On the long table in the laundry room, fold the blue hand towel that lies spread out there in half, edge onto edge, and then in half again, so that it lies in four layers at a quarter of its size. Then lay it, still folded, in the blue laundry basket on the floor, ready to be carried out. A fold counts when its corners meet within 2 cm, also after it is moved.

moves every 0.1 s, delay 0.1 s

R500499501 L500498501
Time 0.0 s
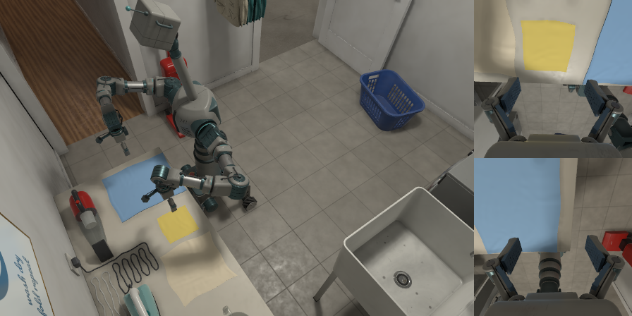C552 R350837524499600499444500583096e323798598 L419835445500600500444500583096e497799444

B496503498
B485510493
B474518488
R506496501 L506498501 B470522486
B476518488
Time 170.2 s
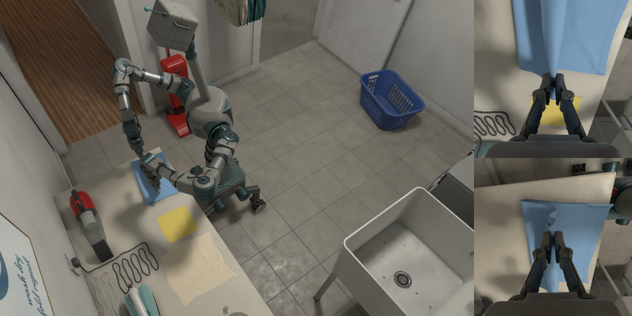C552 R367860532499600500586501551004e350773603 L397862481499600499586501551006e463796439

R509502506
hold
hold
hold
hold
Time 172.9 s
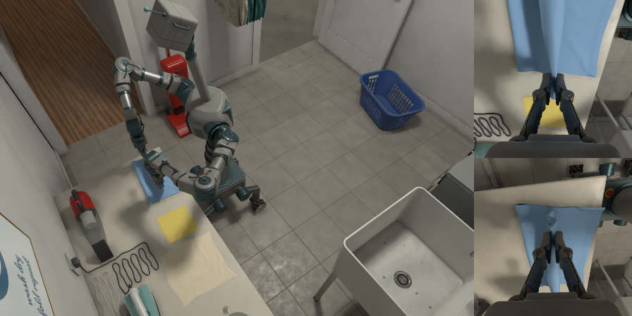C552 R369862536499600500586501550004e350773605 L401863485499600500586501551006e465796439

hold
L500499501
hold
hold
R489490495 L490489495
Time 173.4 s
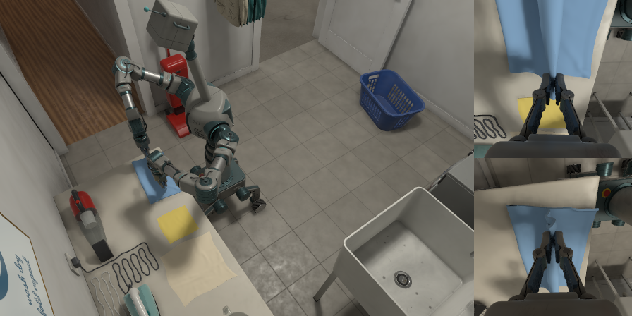C552 R371863537500600500586500550004e351772605 L403864486500600500586500551006e466797438

R478481489 L479481489e492491504
R471476485500500500500 L471476486
R468476484 L469475484
R466477483 L467476483
R466479483 L467479483
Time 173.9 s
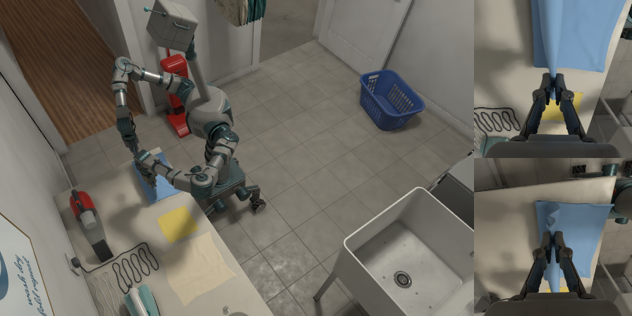C552 R358853529500600500586500551004e350773605 L390854479500600500586499551006e461793441

R469483484e500504487 L469482484e480495509
R476487487e501503487 L476486487e483495508
R495497498 L495496498
R515507509 L515508509
R529514517 L529515516
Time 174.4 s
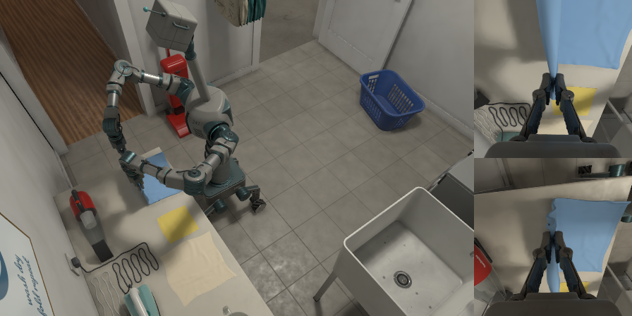C552 R348848524500600500586500551004e350774601 L380849473501600500586499551006e454791444

R535517520 L535517519
R536519520e501498505 L537520520e516506491
R536520520e501497502 L536521520e516506494
R533519519e501499500 L533519519e512507493
R529517517e500501498 L529517516e510508495
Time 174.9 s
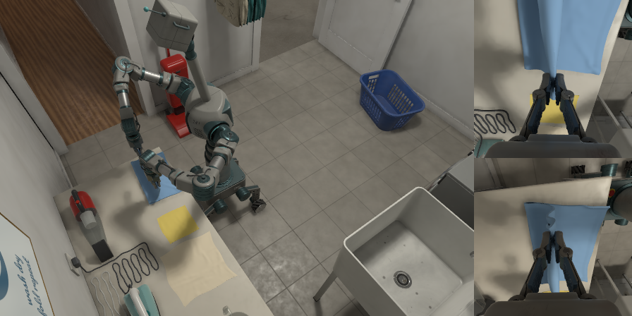C552 R366858534499600500586501551004e350772605 L398859483500600500586501551006e463794440

R517510510 L517510510
R506502504 L506502504
hold
hold
hold
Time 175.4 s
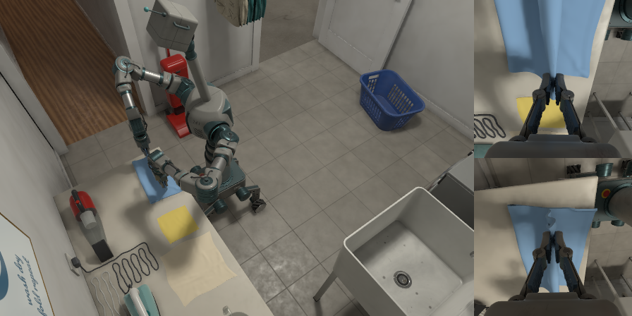C552 R372862537500600500586500551004e351772605 L404863486500600500586500551006e466796438

L500499501500501500500
R502500502 L503499502
R508503505500501500500 L510501506500501500500
R513508508 L515505509
R514514508 L515512509
R514519508 L511519507
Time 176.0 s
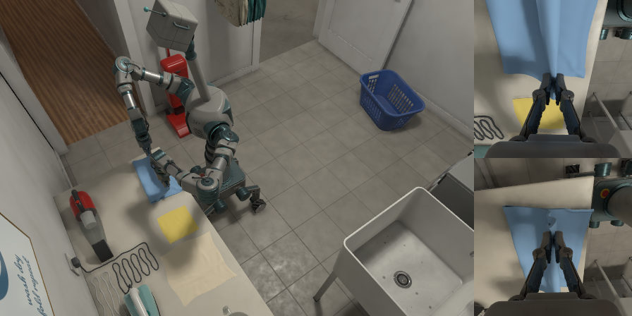C552 R374864538500600500587500550004e351772605 L407865488500600500587500550006e468797438

R513520508 L510522506
R513519508 L510520506
R513517508e500504489 L511517506e498507499
R511512507 L510513506
R506505504 L505506504
